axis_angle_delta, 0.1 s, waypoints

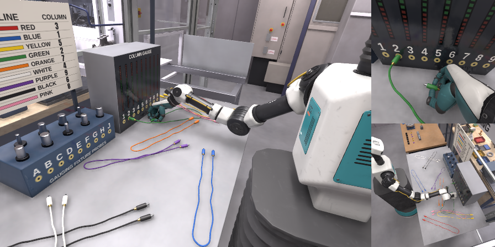R 643 -380 -4, 16 47 -87, 94 -33 0, 3, tips 18 32 106, 18 58 107, 7 43 74, -10 40 66, -21 39 59. Base. Camera 245 474 515, 22 -85 -48, -95 -29 8

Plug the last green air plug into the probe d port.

position: 0.0 0.0 0.0; rotation: 0.15 0.49 0.86 0.2; gripper: 0.0; thumb: 0.1 1.0 -0.5; index: 0.2 -1.0 -0.5; middle: 0.0 0.0 -0.3; ring: 0.0 0.0 -0.3; little: 0.0 0.0 -0.3
base: 0.1 0.0 0.0
